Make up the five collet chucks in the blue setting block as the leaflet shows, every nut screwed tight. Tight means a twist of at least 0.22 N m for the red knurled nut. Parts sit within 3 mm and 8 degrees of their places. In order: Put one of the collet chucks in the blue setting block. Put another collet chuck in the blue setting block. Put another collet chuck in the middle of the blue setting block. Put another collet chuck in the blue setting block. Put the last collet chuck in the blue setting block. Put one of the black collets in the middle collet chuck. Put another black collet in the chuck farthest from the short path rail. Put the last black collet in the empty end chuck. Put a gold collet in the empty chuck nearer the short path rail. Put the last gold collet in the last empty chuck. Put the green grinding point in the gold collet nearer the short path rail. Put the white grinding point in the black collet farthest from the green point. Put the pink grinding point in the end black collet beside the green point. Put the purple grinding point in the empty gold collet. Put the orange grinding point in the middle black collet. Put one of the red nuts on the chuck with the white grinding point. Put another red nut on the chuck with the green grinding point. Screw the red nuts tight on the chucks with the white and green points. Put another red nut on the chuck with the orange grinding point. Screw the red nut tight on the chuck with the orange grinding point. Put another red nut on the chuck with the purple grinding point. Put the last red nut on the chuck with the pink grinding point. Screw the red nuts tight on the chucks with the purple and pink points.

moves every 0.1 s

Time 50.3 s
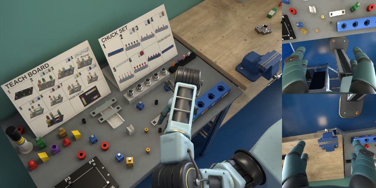C555 R672693459500600500415500447112t519434631i519566631m481566631r481434631e715658399 L533706368500600500585500553112t519566631i519434631m481434631r481566631e520651292

R500499499 L500500499
B502503501
B507512505
B513525510
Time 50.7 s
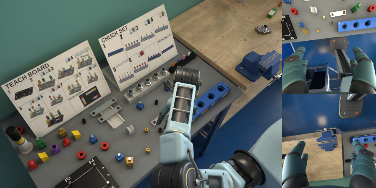C555 R669693460499600499415499447112t519434631i519566631m481566631r481434631e712658400 L531705367499600500584501554112t519566631i519434631m481434631r481566631e518651292

B518536514
L492502497 B523545517
B527552520
R500500499 B529556521
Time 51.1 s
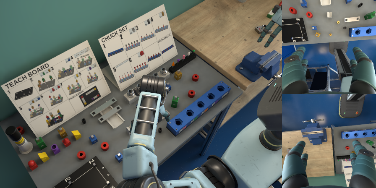C555 R637693460500600500419500442112t519434631i519566631m481566631r481434631e688657402 L504706359500600500581500558112t519566631i519434631m481434631r481566631e499651284

B528555521
B526552520
B524546518
B520538515
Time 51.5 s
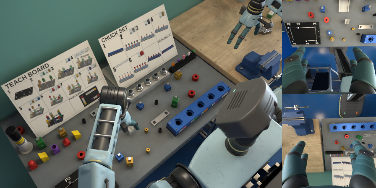C555 R605693458500600500422500438112t519434631i519566631m481566631r481434631e659658403 L478706350500600500578500563112t519566631i519434631m481434631r481566631e477651275

B514527511
B507515506
hold
hold
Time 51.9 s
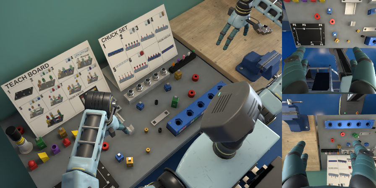C555 R597693457500600500423500436112t519434631i519566631m481566631r481434631e649658403 L472706347500600500577500564112t519566631i519434631m481434631r481566631e470651271

hold
hold
hold
hold
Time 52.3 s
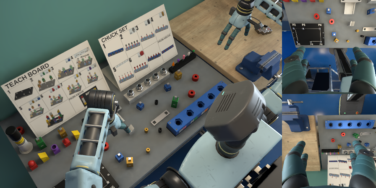C555 R598693457500600499423500436112t519434631i519566631m481566631r481434631e649658403 L472706348500600500577500564112t519566631i519434631m481434631r481566631e470651271

hold
hold
hold
hold
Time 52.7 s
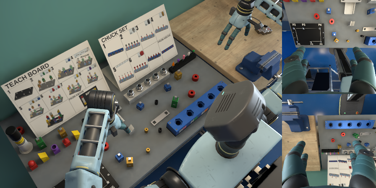C555 R598693457500600500423500436112t519434631i519566631m481566631r481434631e649658403 L473706347500600500577500564112t519566631i519434631m481434631r481566631e470651271

hold
hold
R501500499
R507503501500503501500
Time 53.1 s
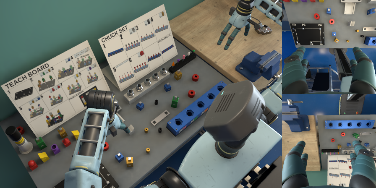C555 R598693457500600500423500436112t519434631i519566631m481566631r481434631e649658403 L472706347500600500577500564112t519566631i519434631m481434631r481566631e470651271

R516510504499507502500
R525521507498512504500
R531533509497515504500e523535503
R529545510496516505500e523545507
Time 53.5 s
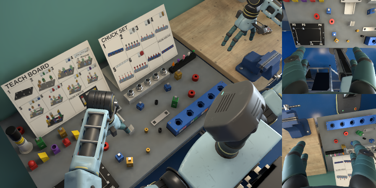C555 R607701460495600497414494449112t519434631i519566631m481566631r481434631e654665403 L472706347500600500577500564112t519566631i519434631m481434631r481566631e470651271

R519555510494516504500e519554512
R503562509494513503500e510559519
R483564507494509501500e499558525
R464559504496504499500e488555531
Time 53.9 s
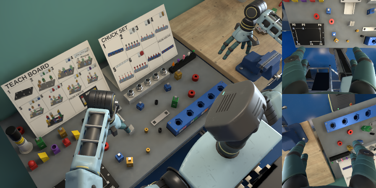C555 R607723463490599491408487463112t519434631i519566631m481566631r481434631e659685409 L473706348500600500577500564112t519566631i519434631m481434631r481566631e470651271

R449550501499500497500e477547533
R442537499503497495500e470536533 Le500499501
R442525497506495495500e467524531
R447513497508494495500e468513526
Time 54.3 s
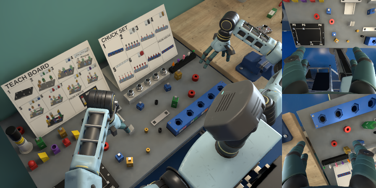C555 R587737464496600493409493459112t519434631i519566631m481566631r481434631e650699421 L472706348500600500577500564112t519566631i519434631m481434631r481566631e470651271

R458506496508495495500e472506521
R471502497506496497500e480501514
R484500498504498498500e489500507
hold
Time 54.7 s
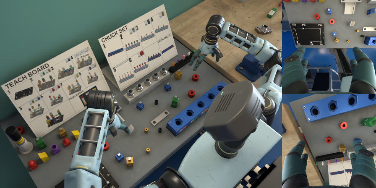C555 R577738464500600500411500455112t519434631i519566631m481566631r481434631e642701426 L472706347500600500577500564112t519566631i519434631m481434631r481566631e470651271

hold
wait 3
R500499498
hold
R501498498
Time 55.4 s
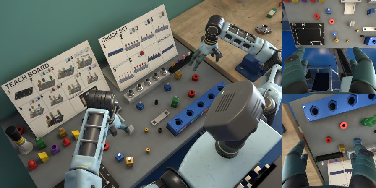C555 R577738464500600500411500455112t519434631i519566631m481566631r481434631e642701427 L472706347500600500577500564112t519566631i519434631m481434631r481566631e470651271

hold
hold
hold
R496492500t500506500i500494500m500494500r500506500 L497495493t500494500i500506500m500506500r500494500
R490487501t500512500i500488500m500488500r500512500 L493494486t500488500i500512500m500512500r500488500
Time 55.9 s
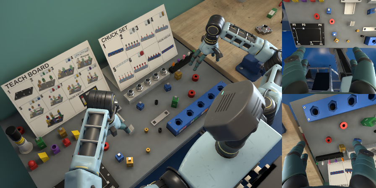C555 R577737464500600500411500455112t519435631i519565631m481565631r481435631e641700427 L472705347500600500577500564112t519565631i519435631m481435631r481565631e470651270

R475490505t500512500 L487507475500499500500t500488500i500512500m500512500r500488500
R461500509t500511500i500489500m500489500r500511500 L481526467500498500500t500489500i500511500m500511500r500489500
R450512512t500511500i500489500m500489500r500511500 L477542461500498500500t500489500i500511500m500511500r500489500
R447520513t500511500i500489500m500489500r500511500 L477548461500498500500t500489500i500511500m500511500r500489500
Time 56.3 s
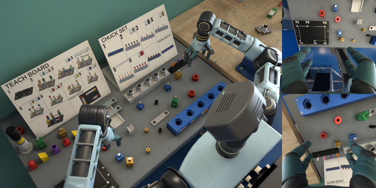C555 R566736467500600499411500455085t519450631i519551632m481551632r481449632e630702432 L466712337500600501576499565085t519550631i519449631m481449631r481551631e466662260

R452522512t500511500i500489500m500489500r500511500 L482545466t500489500i500511500m500511500r500489500
R458520511t500511500i500489500m500489500r500511500 L487540472499499501500t500489500i500511500m500511500r500489500e491559478
R462519510t500511500i500489500m500489500r500511500e463503505 L491535478t500489500i500511500m500511500r500489500e505527481
R458522512t500505500i500490500m500490500r500510500 L493530482t500494500i500511500m500511500r500489500
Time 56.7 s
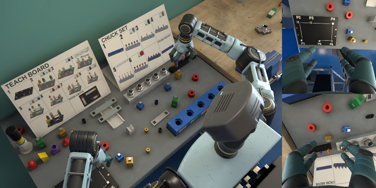C555 R549744472501600499411500455058t519464631i519539632m481539632r481461632e614705436 L460727327501600501575499566059t519536631i519461631m481461631r481539631e462682251

R454524513t500504500i500496500m500496500r500504500 L495525486t500495500i500505500m500505500r500495500
R453527513i500498499m500498499r500502499 L498515492t500496500i500505500m500505500r500495500
R457527512t500509498i500490498m500490498r500510498 L499507496t500494499i500507499m500507499r500493499
R468524509t500501499i500498499m500498499r500502499 Lt500485496i500522494m500522494r500478494
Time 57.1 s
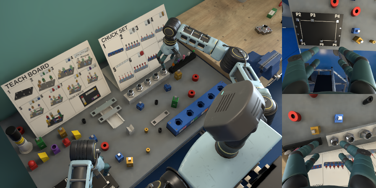C555 R533753477501600499411500455047t519469631i519532631m481532631r481468631e596707436 L458734324500600500575500566045t519530631i519469631m481469631r481531631e467679247

R481519505t500499500 Lt500500499i500501500m500501500r500499500
R493512502i500503501m500503501r500497501 Lt500504501
hold
R501501500501500501500
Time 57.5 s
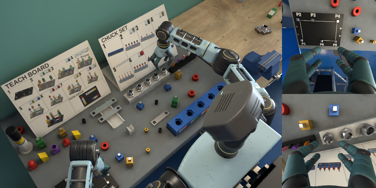C555 R528758478501600500411500455047t519468631i519532631m481532631r481468631e591708435 L458734324500600500575500566041t519529631i519472631m481472631r481528631e467679247

Li500498500m500498500r500502500
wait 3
L502499499
hold
L502499499
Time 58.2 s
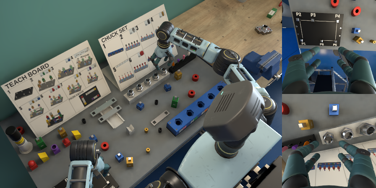C555 R528758478500600500411500455048t519468631i519532631m481532631r481468631e591708435 L458734324500600500575500566044t519530631i519470631m481470631r481530631e467679247

hold
hold
R502506499t500505500i500495500m500495500r500505500
R503512499
R503517499t500505500i500495500m500495500r500505500
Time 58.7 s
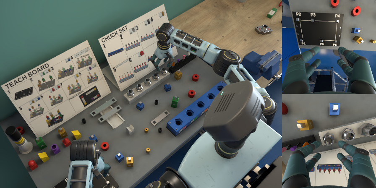C555 R528761478500600500411500455040t519472631i519529631m481529631r481471631e591709435 L458734324500600500575500566044t519530631i519470631m481470631r481530631e467679247

R502517499t500505500i500494500m500494500r500506500
R501512500t500505500i500494500m500494500r500506500
Rt500505500i500494500m500494500r500506500
Rt500505500i500494500m500494500r500506500
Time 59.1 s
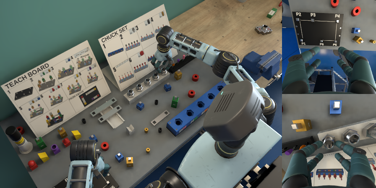C555 R528765478500600500411500455028t519478631i519523631m481523631r481477631e591711434 L458734324500600500575500566044t519530631i519470631m481470631r481530631e467679247

Rt500505500i500494500m500494500r500506500
Rt500505500i500494500m500494500r500506500
Rt500501500i500499500m500494500r500506500
Rm500494500r500506500
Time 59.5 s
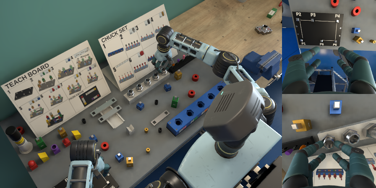C555 R528765478500600500411500455023t519481632i519520632m481516631r481484631e591711434 L458734324500600500575500566044t519530631i519470631m481470631r481530631e467679247

Rm500494500r500506500
Ri500499499m500494500r500506500
Rm500494500r500506500
Rm500494500r500506500
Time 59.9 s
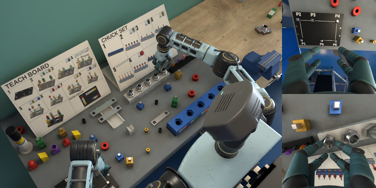C555 R528765478500600500411500455024t519480631i519521631m481509631r481491631e591711434 L458734324500600500575500566044t519530631i519470631m481470631r481530631e467679247

Rm500494500r500506500
Rt500509497i500486496m500489494r500511494
Rt500518493i500474489m500478486r500522486
Rt500524488i500465481m500470477r500530477
Rt500523489m500471479r500529479
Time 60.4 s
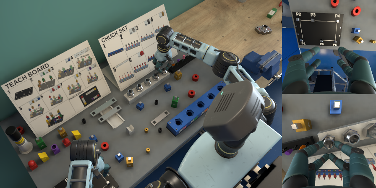C555 R528765478500600500411500455020t519483630i519519631m481505630r481495630e591711434 L458734324500600500575500566044t519530631i519470631m481470631r481530631e467679247

Rm500471479r500529479
Ri500465480
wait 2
R502489499
R503477498
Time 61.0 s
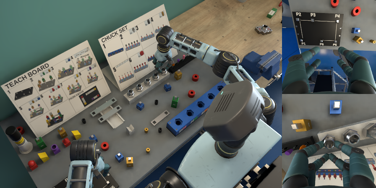C555 R528764478500600500411500455019t519483630i519519631m481505630r481495630e591711434 L458734324500600500575500566044t519530631i519470631m481470631r481530631e467679247

R507461497
R514452494
R531458488e535487506
R548473482e553494505
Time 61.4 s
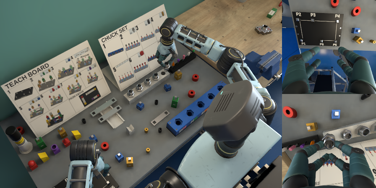C555 R532750476500600501411500455019t519483630i519519631m481505630r481495630e598706436 L458734324500600500575500566044t519530631i519470631m481470631r481530631e467679247

R561488478499500500500e567499500
R565496477
R565499476
R565501475
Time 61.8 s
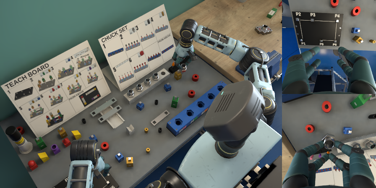C555 R554747469499600501411500455019t519483630i519519631m481505630r481495630e622706434 L459734324500600500575500566044t519530631i519470631m481470631r481530631e467679247

R565501475
R565501475
R565501475
R564501475
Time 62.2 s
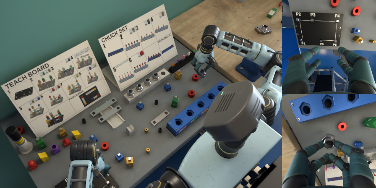C555 R577748460499600501411500455019t519483630i519519631m481505630r481495630e645702424 L459734324500600500575500566044t519530631i519470631m481470631r481530631e467679247

R562502476
R557504478
R545509483
R530511488
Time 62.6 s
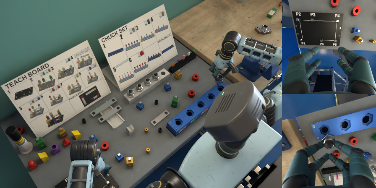C555 R597750452499600501411500455019t519483630i519519631m481505630r481495630e660693409 L459734324500600500575500566044t519530631i519470631m481470631r481530631e466679247

R515509493
hold
hold
R501499499
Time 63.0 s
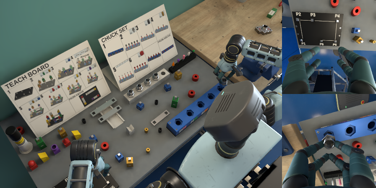C555 R600752451499600500411500455019t519483630i519519631m481505630r481495630e662691406 L459734324500600500575500566044t519530631i519470631m481470631r481530631e466679247

hold
hold
R501500499500504500500
R502504499500507499500
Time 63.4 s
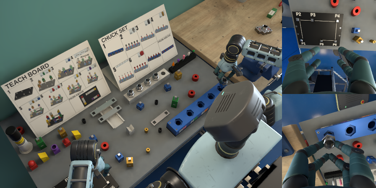C555 R600753451500600500410500457019t519483630i519519631m481505630r481495630e662691406 L459734324500600500575500566044t519530631i519470631m481470631r481530631e466679247

R502512499t500521491
R501519498
R501520498500501500500
R501517499
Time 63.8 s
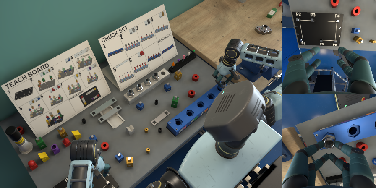C555 R601759451500600500408500461019t519483630i519518631m481505630r481495630e662692406 L459734324500600500575500566044t519530631i519470631m481470631r481530631e466679247

R500512499
R500509499
R500506499
R501504499
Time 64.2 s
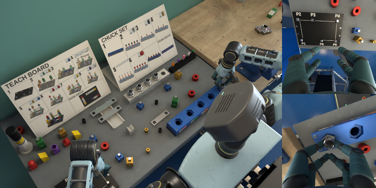C555 R601762451500600500408500461019t518483630i519519631m481505630r481495630e662692407 L458734323500600500575500566044t519530631i519470631m481470631r481530631e466679247

hold
hold
hold
hold
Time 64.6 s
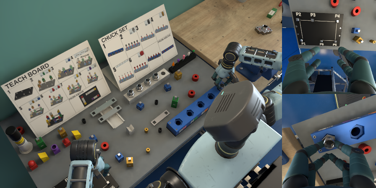C555 R601763451500600500408500461019t518483630i519519631m481505630r481495630e662692407 L459734324500600500575500566044t519530631i519470631m481470631r481530631e466679247

R501499499t500516494i500472486m500477486r500523486
Rt500505498i500490496m500492496r500508496
Rt500499500i500501500m500501500r500499500
Rt500497500i500503500m500503500r500497500
